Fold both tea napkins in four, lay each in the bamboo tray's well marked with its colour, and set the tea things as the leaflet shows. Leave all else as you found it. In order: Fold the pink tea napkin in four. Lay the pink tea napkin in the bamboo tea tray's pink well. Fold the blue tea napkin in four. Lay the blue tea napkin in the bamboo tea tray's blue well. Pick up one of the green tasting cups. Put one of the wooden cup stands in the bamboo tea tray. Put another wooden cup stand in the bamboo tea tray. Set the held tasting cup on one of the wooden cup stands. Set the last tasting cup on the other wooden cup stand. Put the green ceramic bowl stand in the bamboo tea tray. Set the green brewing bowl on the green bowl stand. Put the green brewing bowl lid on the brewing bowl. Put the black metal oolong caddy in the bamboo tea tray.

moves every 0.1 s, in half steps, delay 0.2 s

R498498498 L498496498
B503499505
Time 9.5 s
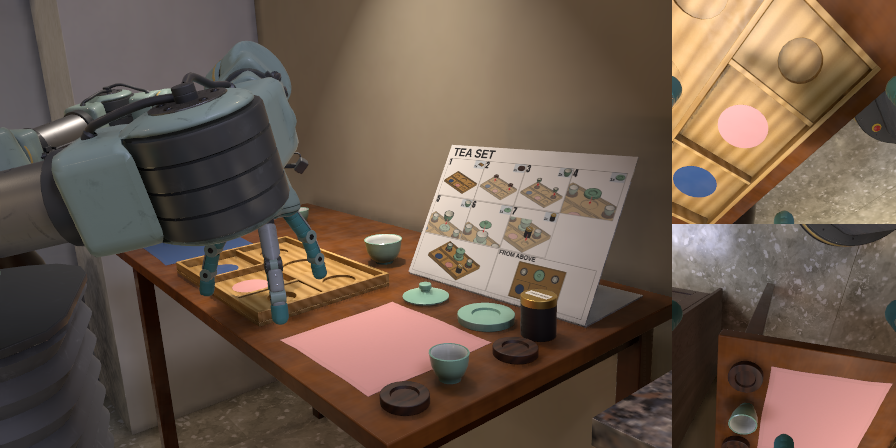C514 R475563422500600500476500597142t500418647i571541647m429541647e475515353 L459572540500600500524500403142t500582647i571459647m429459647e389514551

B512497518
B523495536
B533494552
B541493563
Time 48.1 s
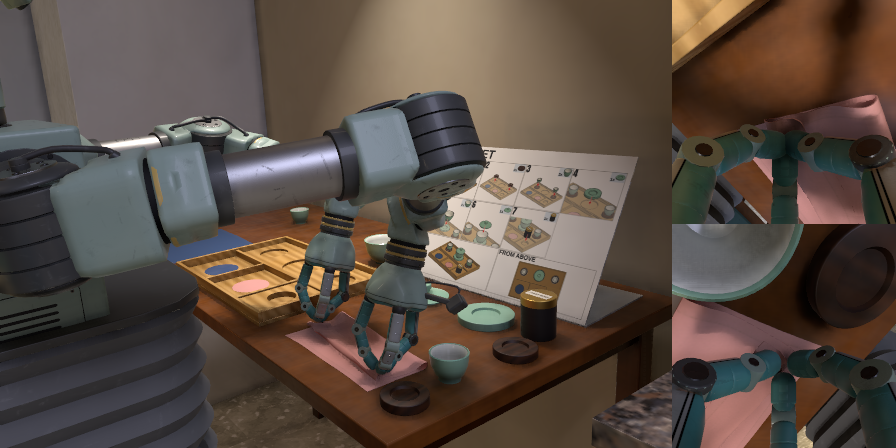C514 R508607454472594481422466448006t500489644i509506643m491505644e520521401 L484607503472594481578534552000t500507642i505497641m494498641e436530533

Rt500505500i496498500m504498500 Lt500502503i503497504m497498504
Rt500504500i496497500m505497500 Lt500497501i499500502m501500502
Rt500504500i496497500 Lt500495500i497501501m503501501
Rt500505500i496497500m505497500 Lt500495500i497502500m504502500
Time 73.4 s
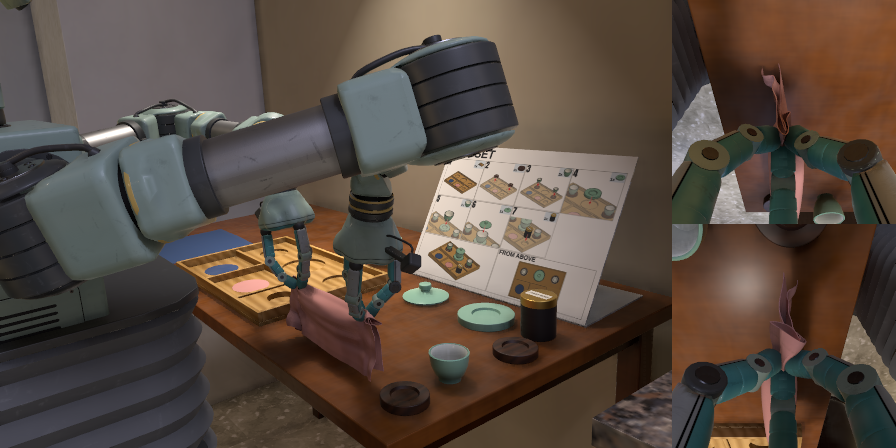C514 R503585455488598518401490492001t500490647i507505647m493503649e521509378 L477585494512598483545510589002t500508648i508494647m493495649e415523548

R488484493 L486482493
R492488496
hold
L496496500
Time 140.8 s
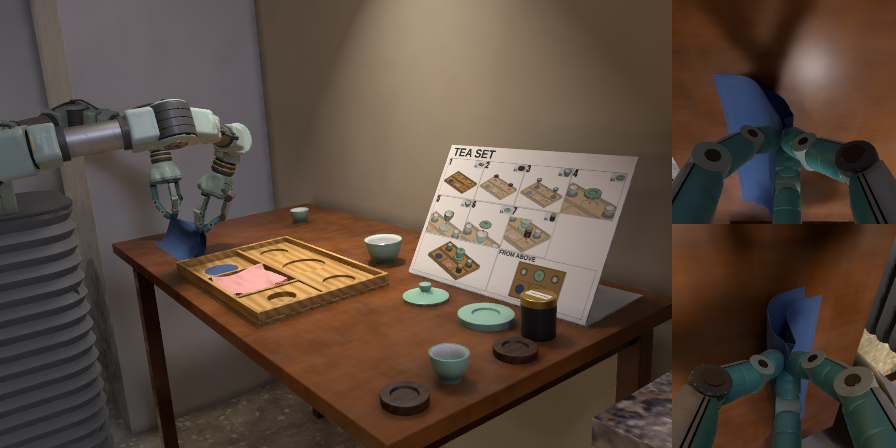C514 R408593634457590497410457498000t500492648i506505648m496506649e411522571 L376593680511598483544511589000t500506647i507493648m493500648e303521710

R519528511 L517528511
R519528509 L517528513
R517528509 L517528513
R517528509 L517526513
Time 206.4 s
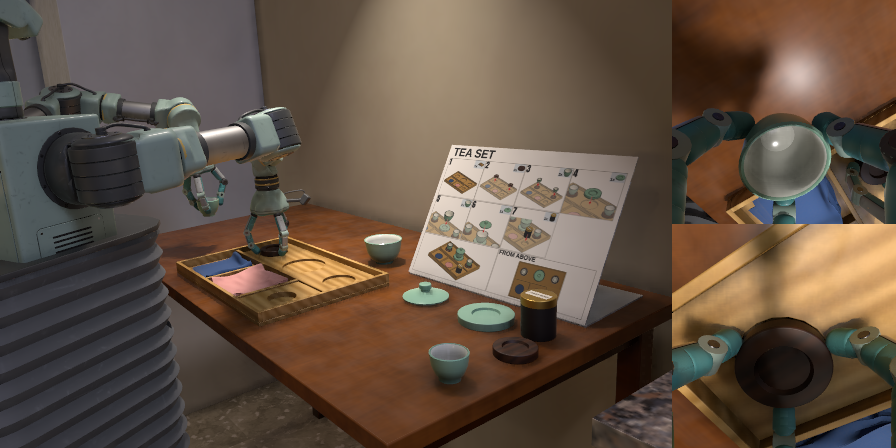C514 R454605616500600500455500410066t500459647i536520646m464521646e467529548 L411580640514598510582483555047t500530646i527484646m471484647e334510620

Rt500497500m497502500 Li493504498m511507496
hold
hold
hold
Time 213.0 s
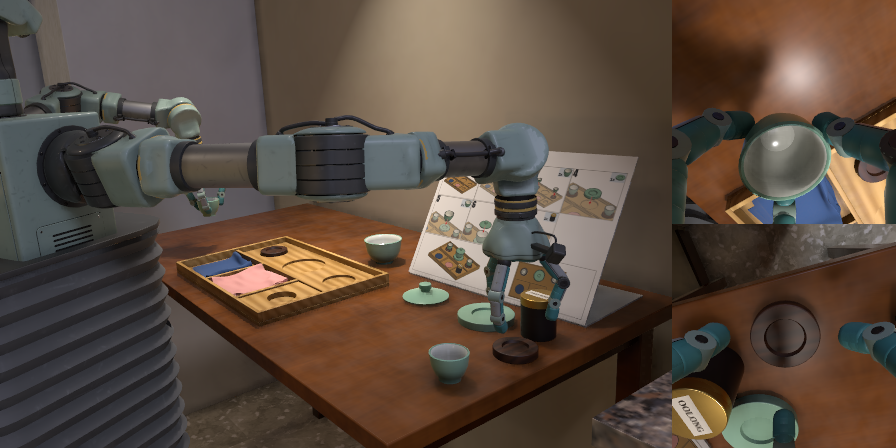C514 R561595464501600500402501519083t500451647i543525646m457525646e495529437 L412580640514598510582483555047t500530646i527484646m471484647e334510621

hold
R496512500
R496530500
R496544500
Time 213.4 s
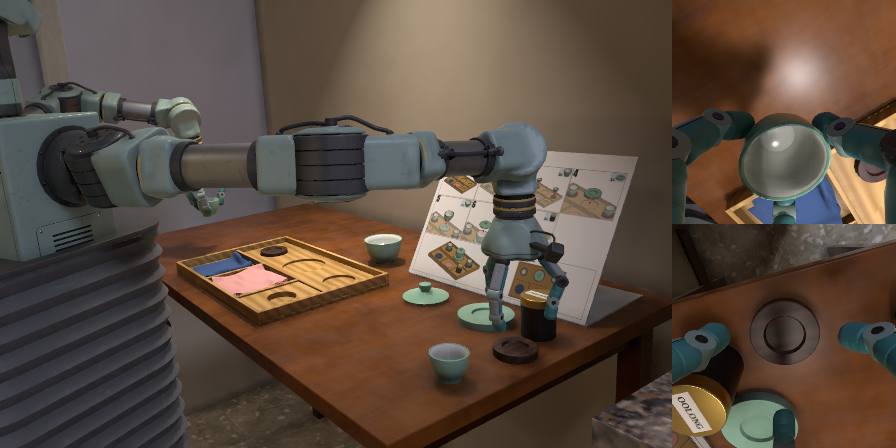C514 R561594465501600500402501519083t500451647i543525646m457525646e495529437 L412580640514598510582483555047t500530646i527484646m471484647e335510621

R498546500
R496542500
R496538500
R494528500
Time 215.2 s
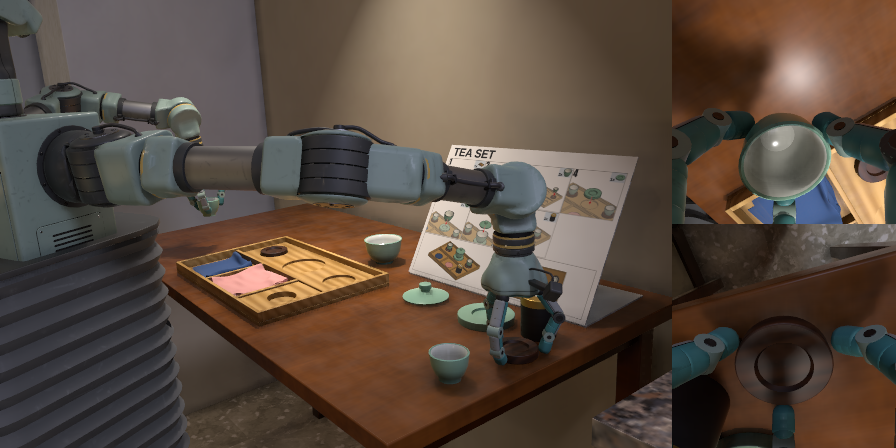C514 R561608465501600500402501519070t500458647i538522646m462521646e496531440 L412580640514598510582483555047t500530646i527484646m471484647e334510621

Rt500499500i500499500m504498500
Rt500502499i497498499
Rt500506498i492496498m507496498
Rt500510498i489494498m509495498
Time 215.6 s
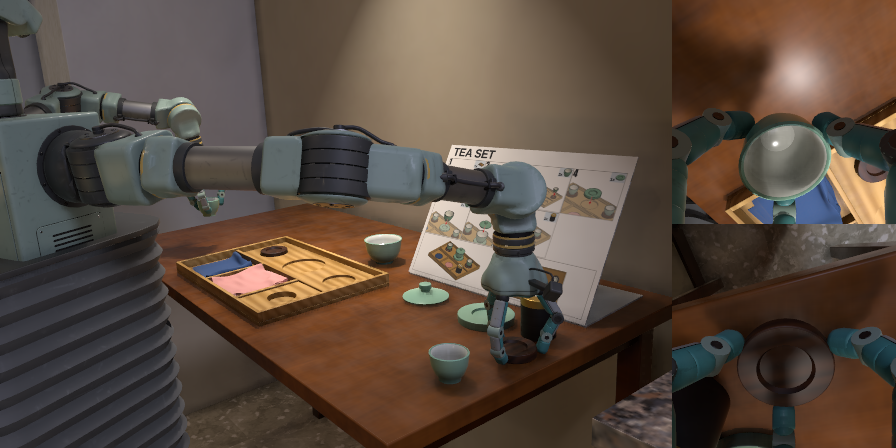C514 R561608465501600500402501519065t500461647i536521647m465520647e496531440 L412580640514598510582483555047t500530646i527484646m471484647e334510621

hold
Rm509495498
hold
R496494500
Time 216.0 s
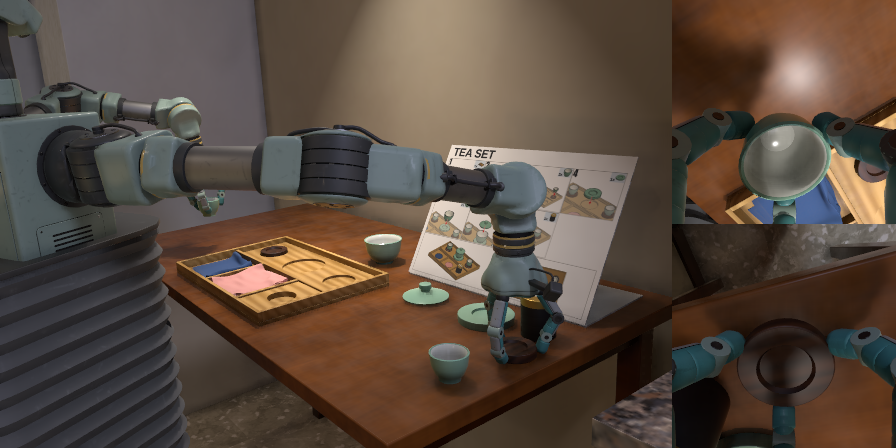C514 R561608465501600500402501519063t500462646i535521646m466520647e496531440 L412580640514598510582483555047t500530646i527484646m471484647e335510621

R496490500
R496484500
R498476500
R498466498
R496458498
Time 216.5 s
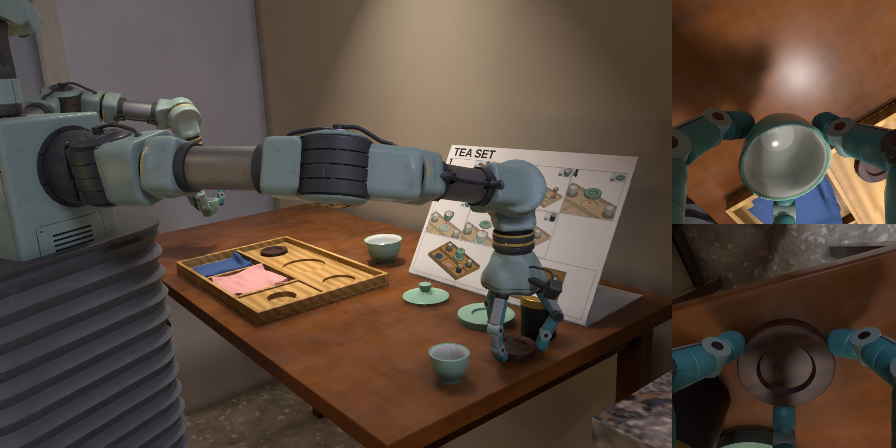C514 R560607465501600500402501519063t500462646i535521646m466520646e496531440 L412580640514598510582483555047t500530646i527484646m471484647e335510621

R496460498
R496472498
hold
hold
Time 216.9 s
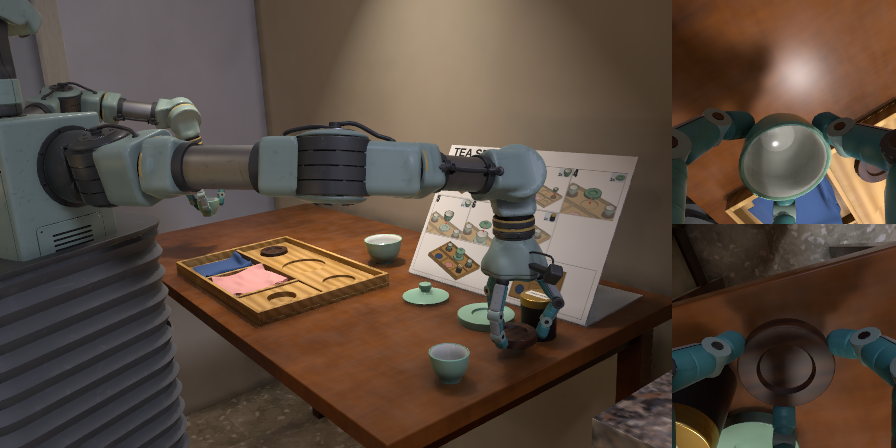C514 R561602465501600500402501519063t500462646i535521646m466520646e495530438 L412580640514598510582483555047t500530646i527484646m471484647e334510621

hold
R487478509
R475458521
R460438536
R449432549
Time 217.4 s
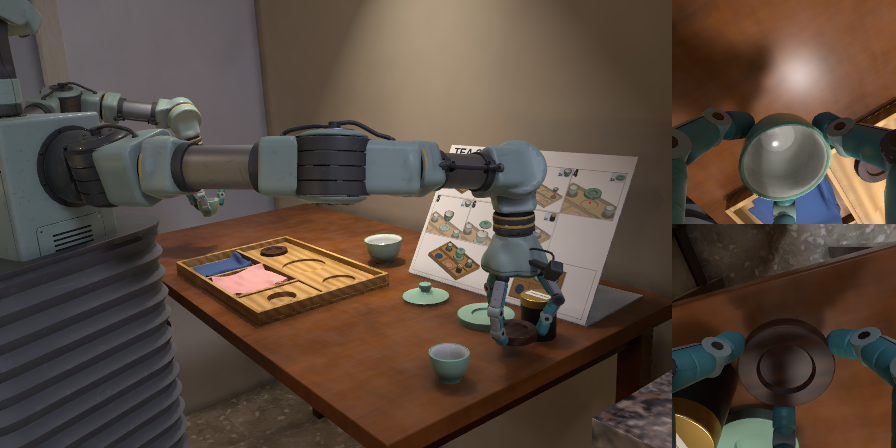C514 R560600465500600500402501519063t500462646i535521646m466520646e495530438 L412580640514599510582483555047t500530646i527484646m471484647e335510621

R440446559
R438464566
R436482572
R435488578
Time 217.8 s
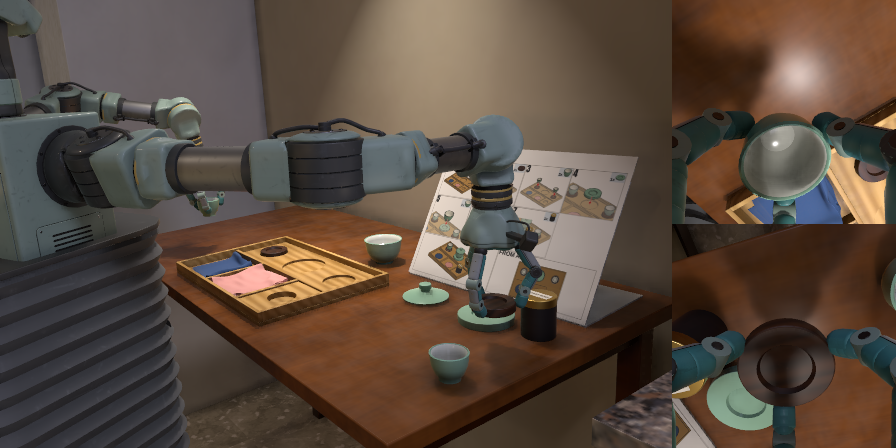C514 R553591472501600500402501519063t500462646i535521646m466520646e493530433 L411580640514598510582483555047t500530646i527484646m471484647e334510621

R431490584502500502500
R429490588
R428490590
R428492594e520478541 Li493503498m512507496e506502498
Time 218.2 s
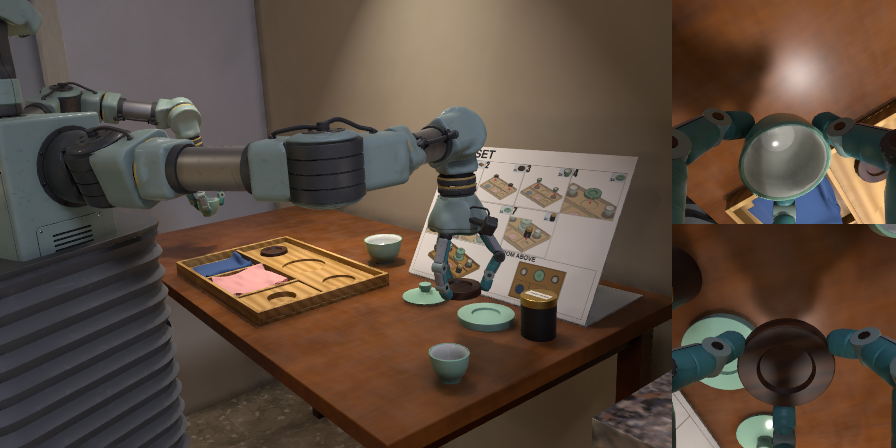C514 R543589485501600500402501519063t500462646i535521646m466520646e493530434 L412580640514599510582483555047t500530646i527484646m471484647e335510621

R430494596
R430494596
R430494594
R430496594
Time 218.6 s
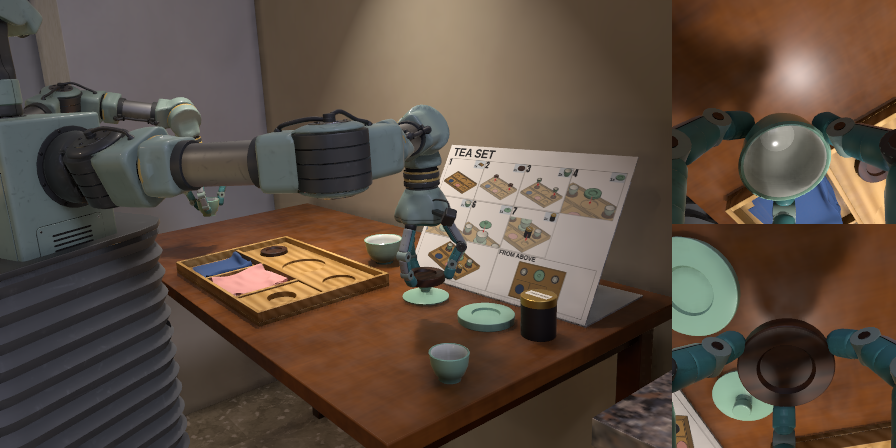C514 R531588501501600500402501519063t500462646i535521646m466520646e496527439 L412580640514599510582483555047t500530646i527484646m471483646e335510620

R432496592
R432498592
R434502590
R434504592
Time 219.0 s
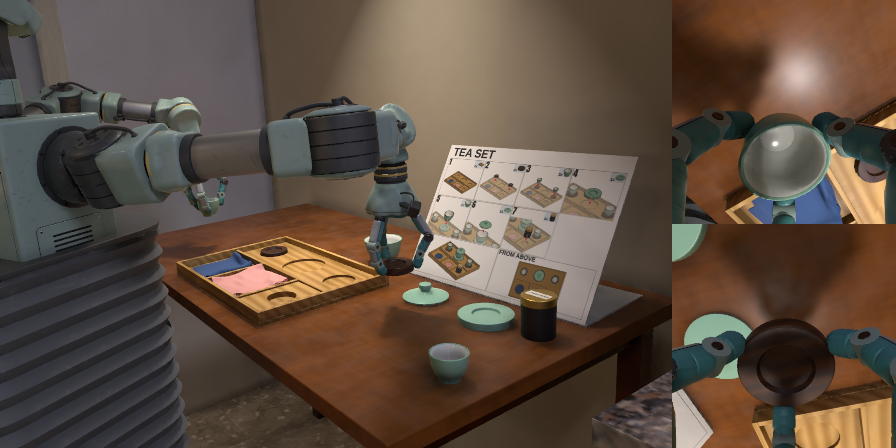C514 R520588517501600500402501519063t500462646i535521646m466520646e499523449 L412580640514598510582483555047t500530646i527484646m471483646e335510620

R436506592e513484591
R436506592
R436510590
R439512588
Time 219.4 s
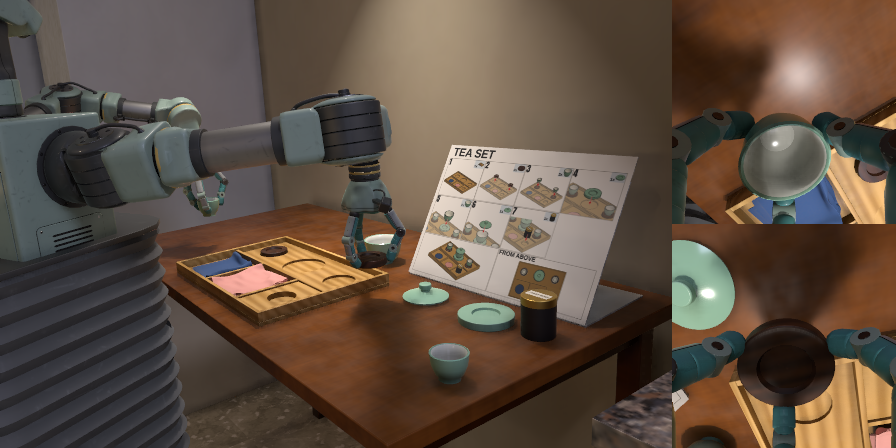C514 R509589533500600500402500519063t500462646i535521646m466520646e502521463 L412580640514598510582483555047t500530646i527484646m471483646e335510620

R445516581
R452518569
R463518552
R472514538
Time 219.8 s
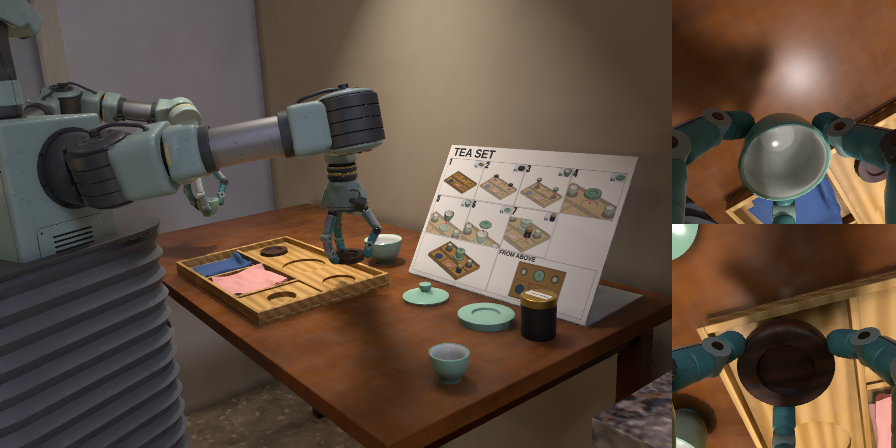C514 R499591548500600500402500519063t500462646i535521646m466520646e502520478 L412580640514598510582483555047t500530646i527484646m471483646e335510620

R483508521
Rt500507499m509494498
hold
hold
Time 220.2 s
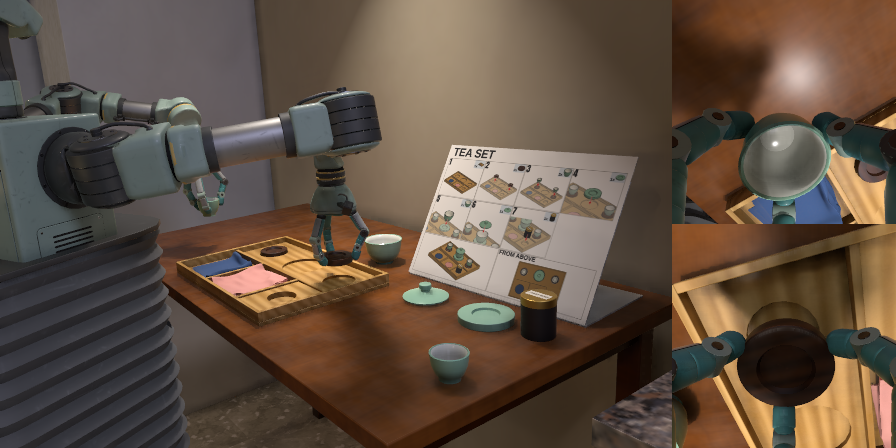C514 R494594555500600500402500519063t500462646i535521646m466520646e502521486 L412580640514598510582483555047t500530646i527484646m471483646e335510620

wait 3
R498498498
hold
hold
R500508498
R500518498
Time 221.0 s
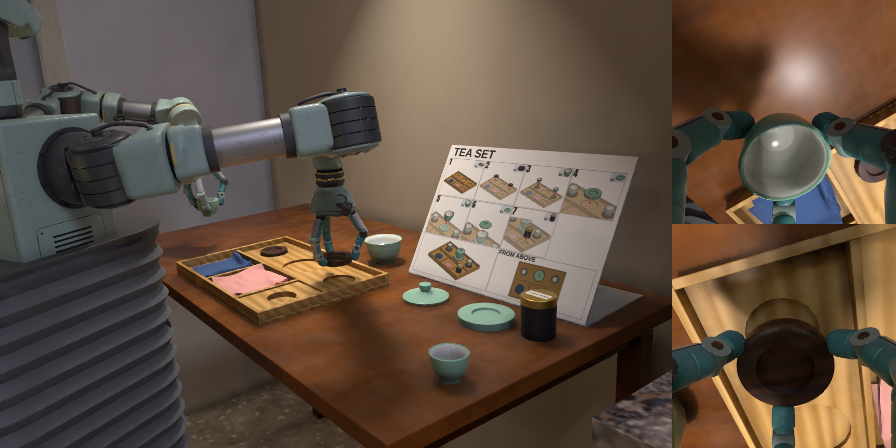C514 R493595556500600500402500519063t500462647i535520646m466519646e502522487 L412580640514598510582483555047t500530646i527484646m471483646e335510620

R500528498
R500530498
R500530500
R500526498
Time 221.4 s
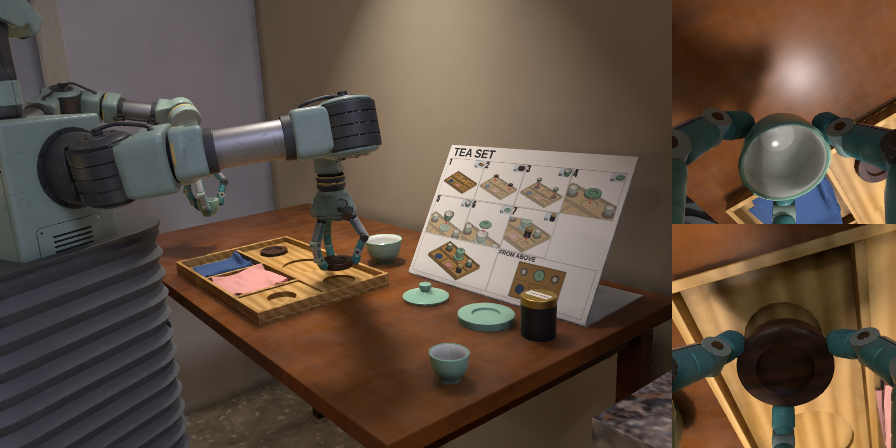C514 R494598555500600500402500519063t500462647i535520646m466519646e502523487 L411580640514598510582483555047t500530646i527484646m471483646e335510620

R500520500
R500514500
hold
R498502498
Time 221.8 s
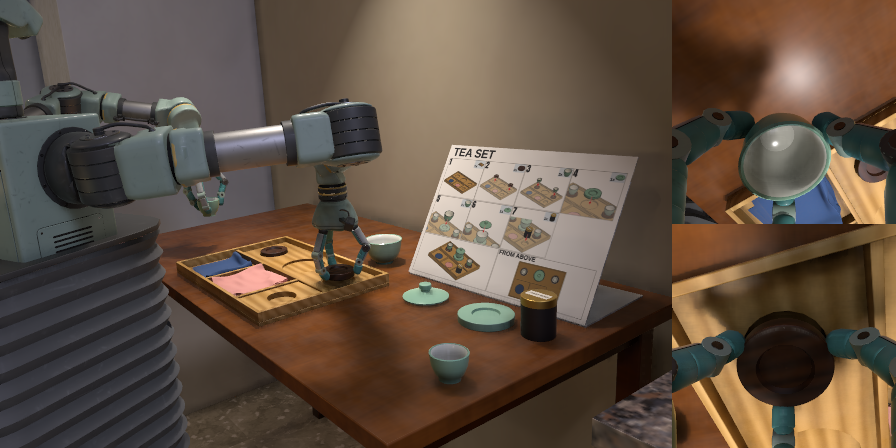C514 R494603556500600500402500519063t500462647i535520646m466519646e502526487 L412580640514598510582483555047t500530646i527484646m471483646e335510620

hold
Li493502499m511508496
hold
hold
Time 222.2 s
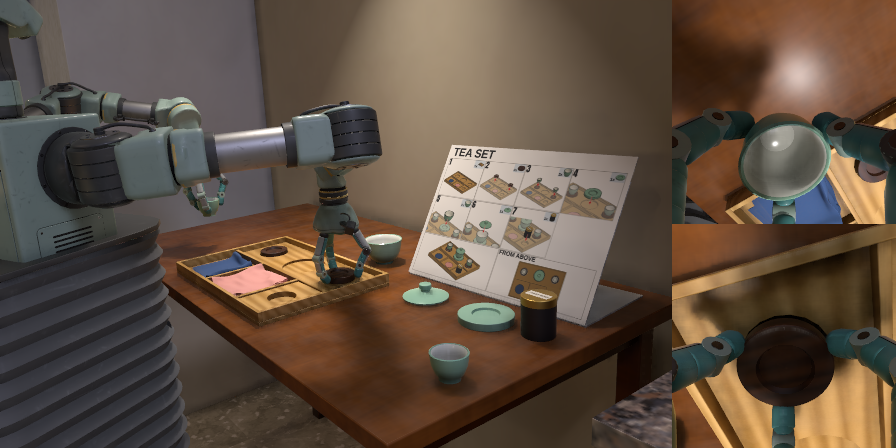C514 R495604555500600500402500519063t500462647i535520646m466519646e502527487 L412580640514598510582483555047t500530646i527484646m471483646e335510620

R496498500
R494500500
R494502500
R496504500
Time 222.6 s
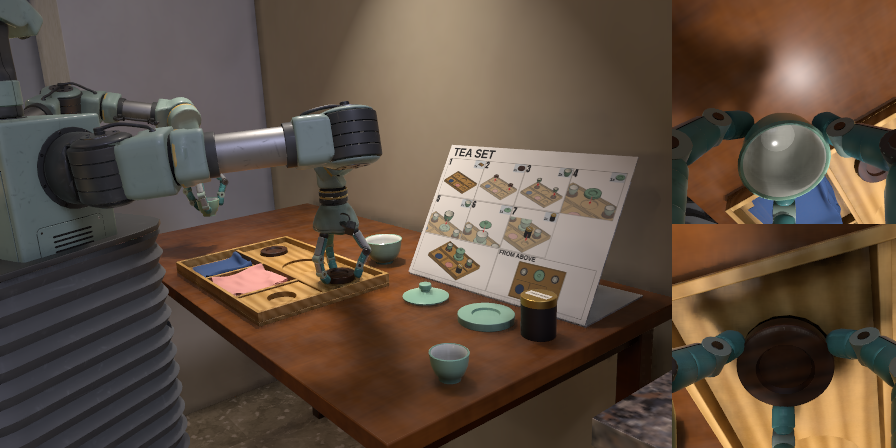C514 R494604555500600500402500519063t500462647i535520646m466519646e502527487 L412580640514598510582483555047t500530646i527484647m471484646e335510620

hold
R498502500
hold
hold
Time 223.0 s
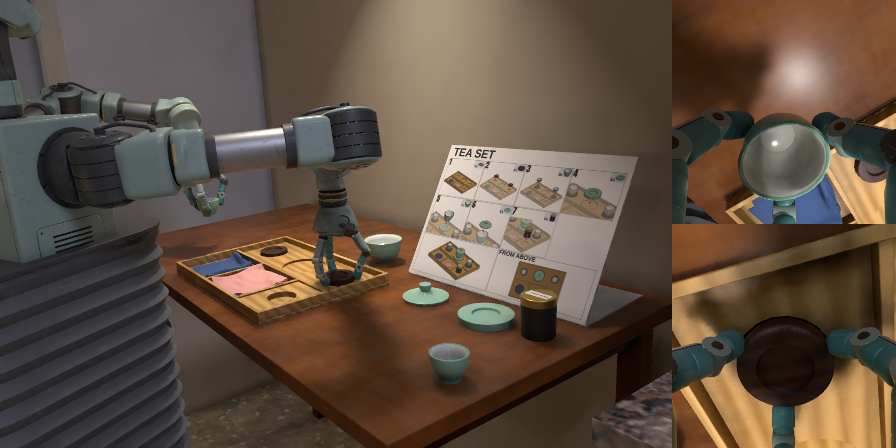C514 R494605556500600500402500519063t500462647i535520646m466519646e502527488 L412580640514598510582483555047t500530646i527484647m471484646e335510620

R498500498t500506498i493495498m507496498
Rt500502500i498498500m502499500
Rt500499500i501500500m499500500 Li493503498
Rt500498500i502501500m498501500
Rt500497500i503502500m497502500
Rt500496500i504503500m496502500
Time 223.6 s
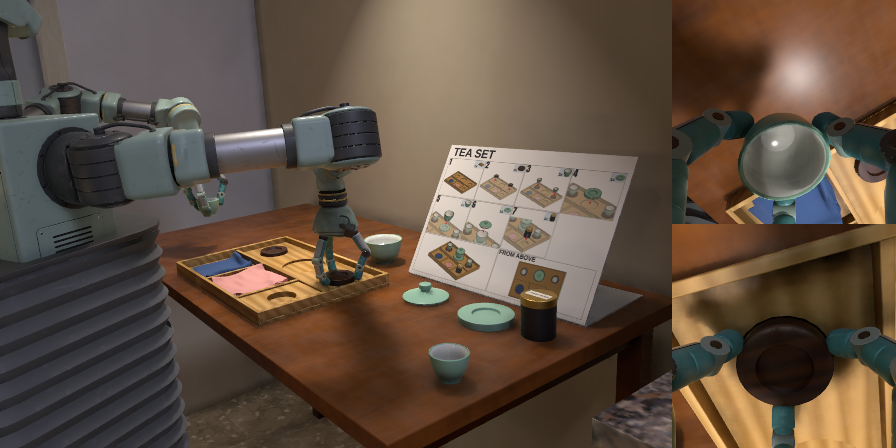C514 R494605556500600500402500519065t500460647i536521646m465519647e502527488 L411580640514598510582483555047t500530646i527484647m471484646e335510620

Rt500494500i507504500m493504500
Ri508504500m493505500
Ri507504501
Ri506503501m496503501
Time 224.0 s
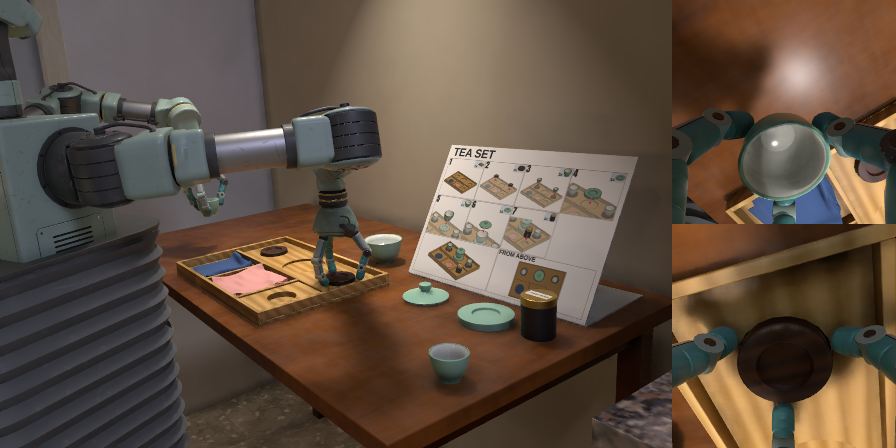C514 R494605556500600500402500519074t500455647i539523646m461522646e502527488 L412580640514598510582483555047t500530646i527484647m471484646e335510620

hold
R496498498m501500500
R496496498
R498490498i502501500m502499500
R498478500i501501500
R498464500i498499500
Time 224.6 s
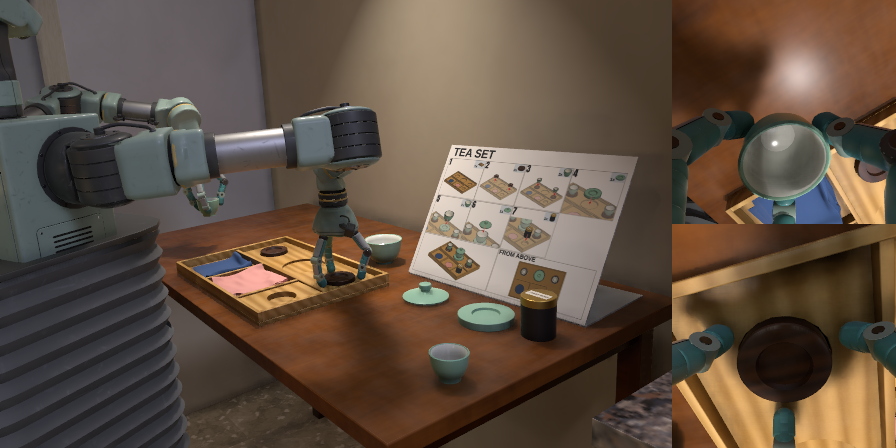C514 R494605556500600500402500519082t500453647i544525647m458525647e502527488 L412580640514598510582483555047t500530646i527484647m471484646e335510620

R496452500i496498500 Li492504497m511507496
R498448496i496498500
R500450492i497498500
R502464492
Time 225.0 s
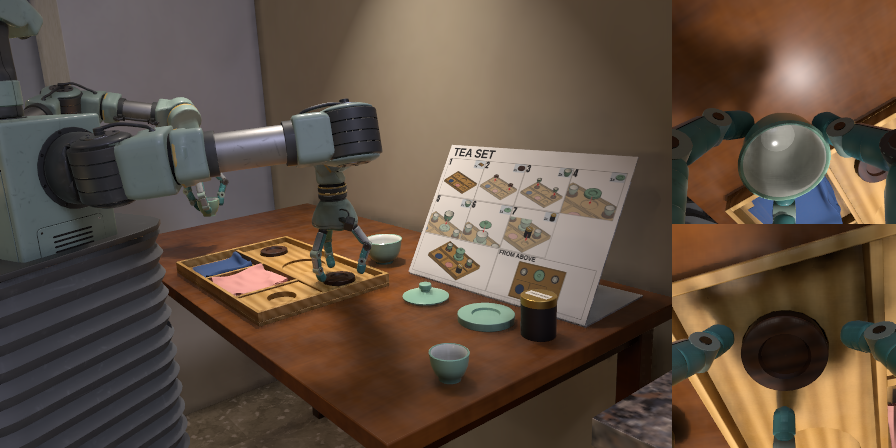C514 R494601556500600500402500519081t500453647i544525647m459524647e502525487 L412580640514598510582483555047t500530646i527484647m471484646e335510620

hold
hold
R498496500
hold
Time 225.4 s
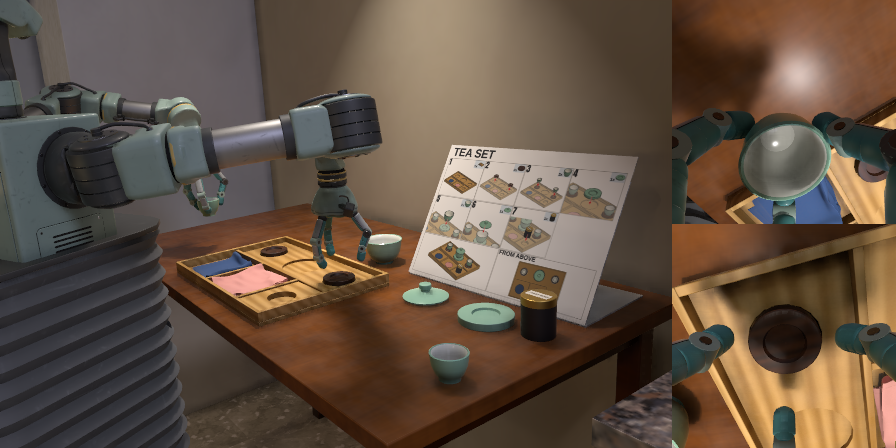C514 R495595555500600500402500519078t500453647i541524647m459524647e502522485 L411580640514598510582483555047t500530646i527484646m471484646e335510620

hold
R503490480 L504498494
R512482459 L515498489
R524472431 L527498482
R531468412e501486418 L537498476
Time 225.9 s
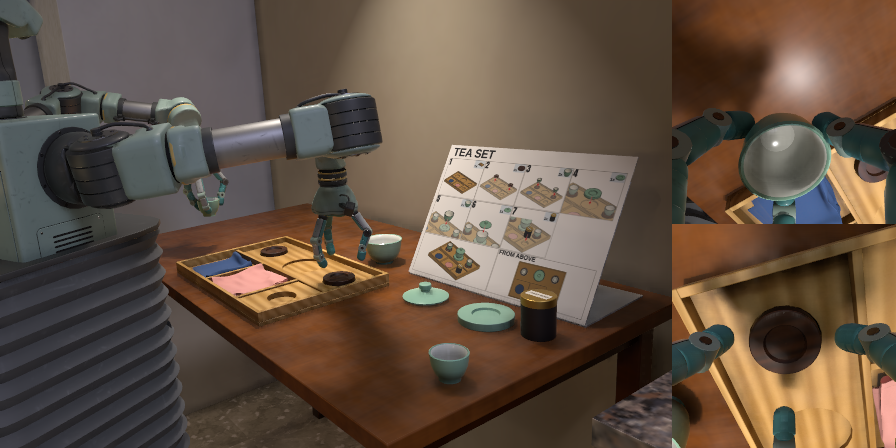C514 R495594553500600500402500519078t500453647i541524647m459524647e502522485 L412580640514598510582483555047t500530646i527484646m471484646e335510620

R536470400 L542500472
R536478394 L544500473
R536484394 L542504474
R536490394 L540504474
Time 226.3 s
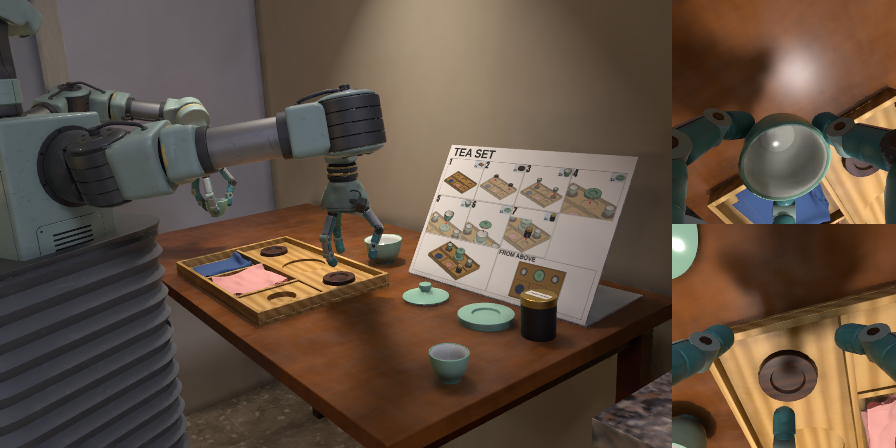C514 R501590539500600501402500519078t500453647i541523647m459524647e502520471 L419580636514599510582483555047t500530646i527484646m471484646e340510619

R536490394 L540504474
R535490392 L540504474
R535490390 L540506474
R537490390 L540506474
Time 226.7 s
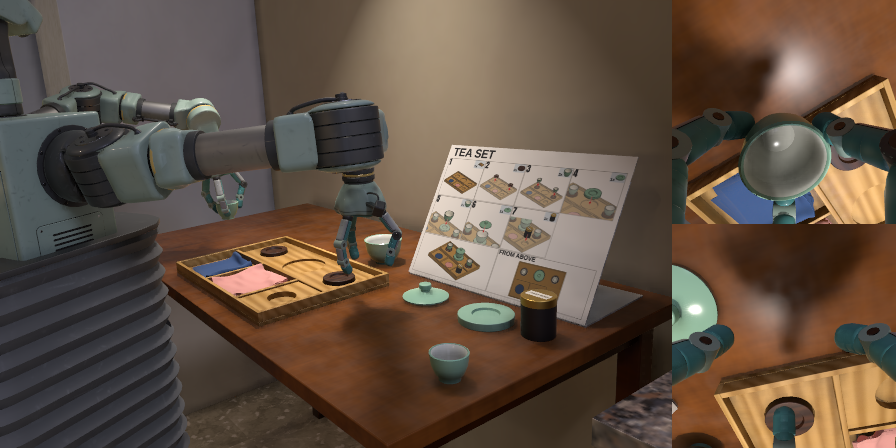C514 R508588521500600501402500519078t500453647i541523647m459524647e500523453 L426582632514599510582483555047t500530646i527484646m471484646e347510618

R537494392 L540506474
R537494392 L539506476
R537494390 L540506474
R535494390 L540506474
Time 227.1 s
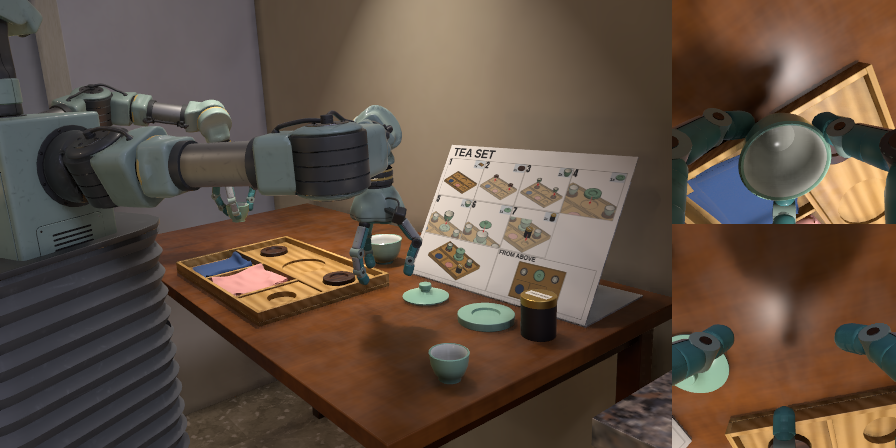C514 R514587503500600501402500519078t500453647i541523647m459524647e495528436 L433583628514599510582483555047t500530646i527484646m471484646e355512615

R535494390e459538441 L538508472
R533496392 L538508472
R533498392 L538512474
R533500392 L538512474
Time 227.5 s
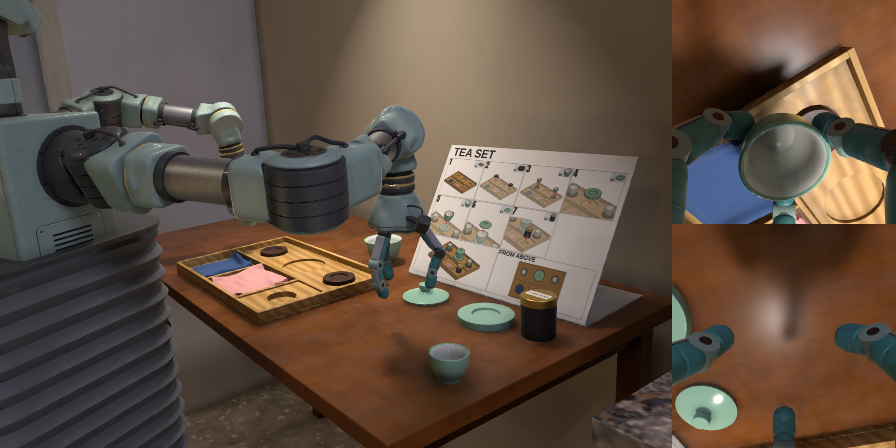C514 R521587484500600501402500519078t500453647i541523647m459524647e487534424 L440585624514599510582483555047t500530646i527484646m471484646e362513612

R533506390 L538516474
R533512392 L538514474
R528516401 L533514476500500498500
R525516415e477512479 L527512478
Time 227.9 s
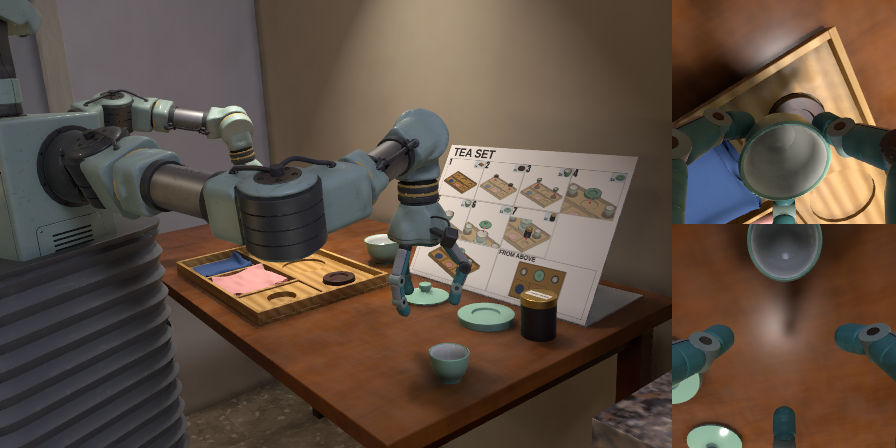C514 R527588466500600501402500519078t500453647i541523647m459524647e480539415 L447587620514599510582483555047t500530646i527484646m471484646e369516609

R518512435 L519510483
R513508451 L513508489
R506504470
L502500496
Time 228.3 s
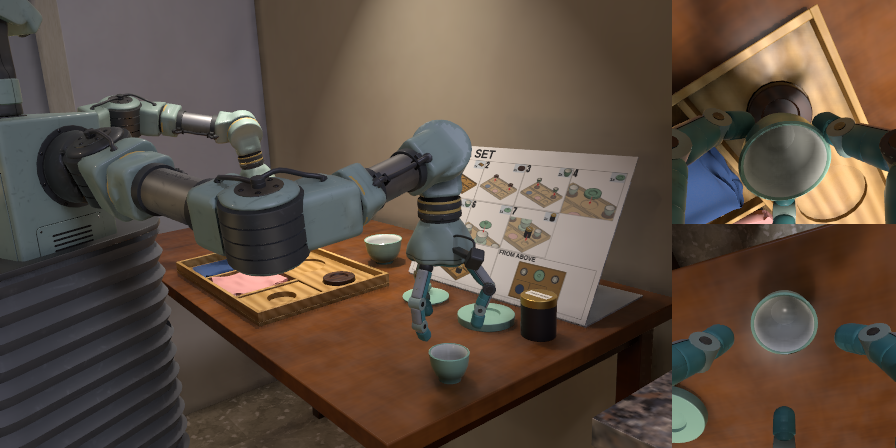C514 R532591452500600501402500519078t500453647i541523647m459524647e476540410 L452590616515598510582483555047t500530646i527484646m471484646e374518606

hold
hold
hold
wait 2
L494498500
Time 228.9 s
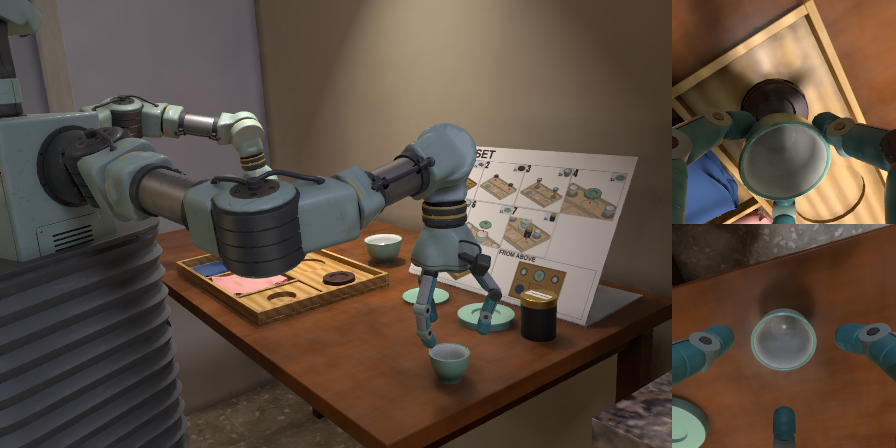C514 R533592450500600500402500519078t500453647i541523647m459524647e475541409 L453591616515598510582482555047t500530646i527484646m471484646e375519605

L492498502
hold
hold
hold
hold
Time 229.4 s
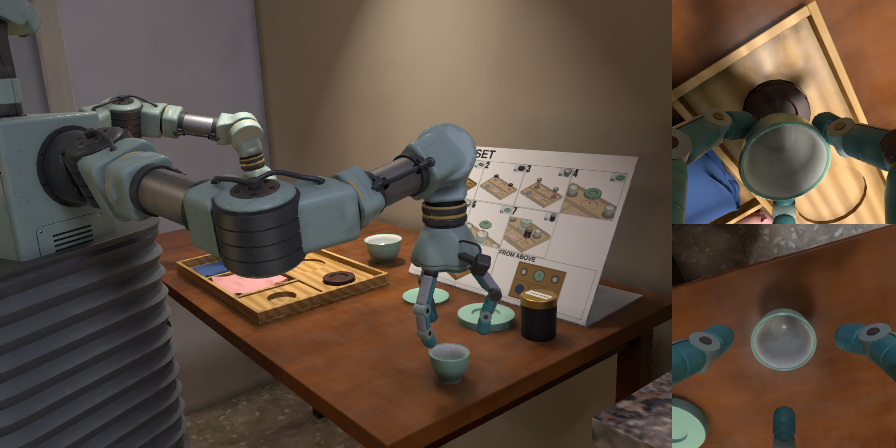C514 R533592450500600500402500519078t500453647i541523647m459524647e475541409 L453591616515598510582482555047t500530646i527484646m471484646e375519605

R498506500 L498504498500502498500
R498518502 L500514498500502496500
R498530502 L502524498500500494500
R498534500 L502530498500500492500
R498536500 L500530498
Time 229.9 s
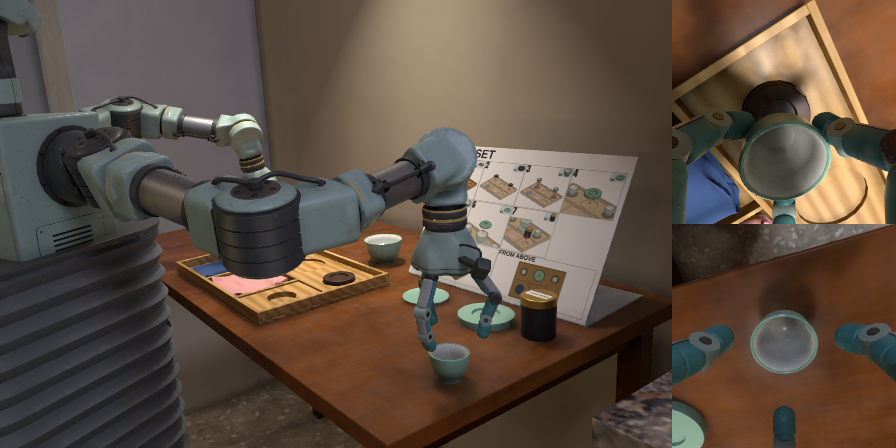C514 R533594450500600500402500519078t500453647i541523647m459524647e475541409 L453592616516598510582481554047t500530646i527484646m471484646e374520605

R496536500 L498528498
R496532500 L498524498500500498500i493503498m510508496
R496526500e502514504 L498520498
R498518500e504512506 L498514500
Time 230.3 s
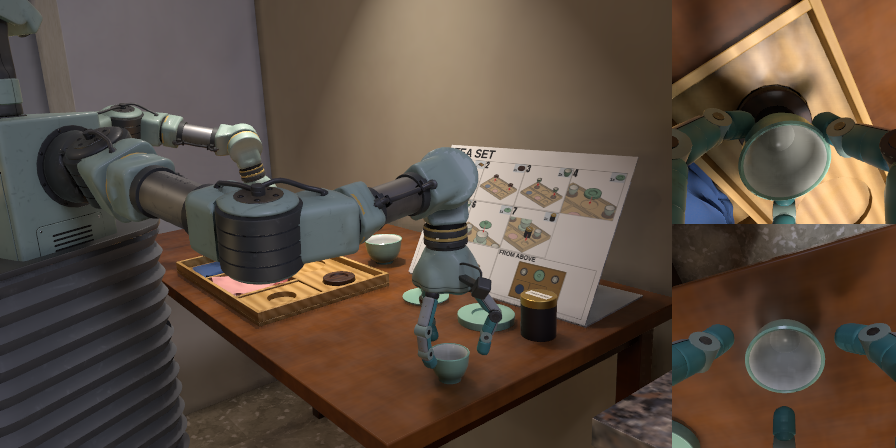C514 R533600450500600500402500519078t500453647i541523647m459524647e475543410 L454598616519598510581479554047t500530646i527484646m471484646e374524606

R498510500 L498510500
hold
R496500498 L496502498
hold
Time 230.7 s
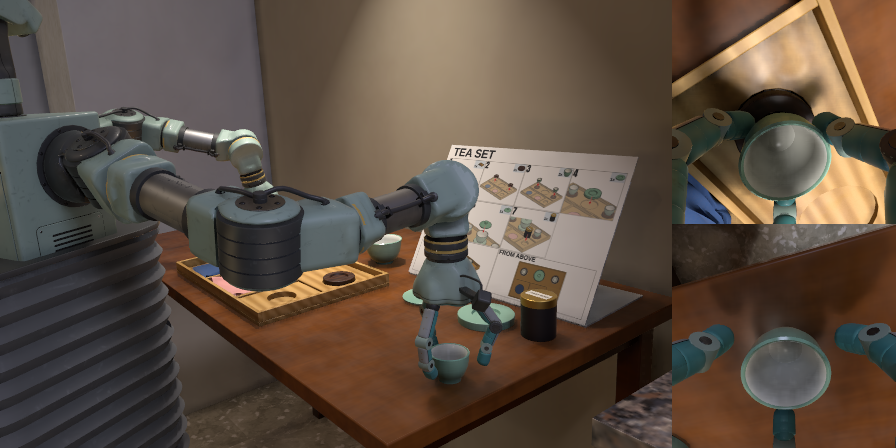C514 R533604450500600500402500519078t500453647i541523647m459524647e474545410 L454601616519598510581479554047t500530646i527484646m471484646e374526606

hold
R498496500
hold
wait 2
L496500500
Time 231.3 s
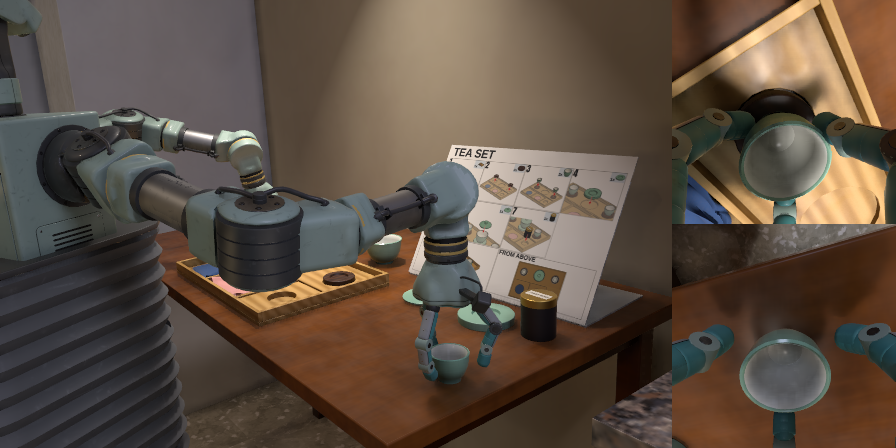C514 R533604450500600500402500519078t500453647i541523647m459524647e474545410 L454601616519598510581479554047t500530646i527484646m471484646e374526606

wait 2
Rt500505500i495498500m504497500 L496500500t500496499i497502499m505503499
Lt500501500i500500501m500499500
Rt500505500i496498500m504497500 Lt500502500i501499500m499499500
Rt500505500i495497500m505498500 Lt500503500i503498500m497498500
Rt500505500m505498500 Lt500504500i504498500m496498500
Rt500505500i495497500m505497500 Lt500508500i507496500m493496500
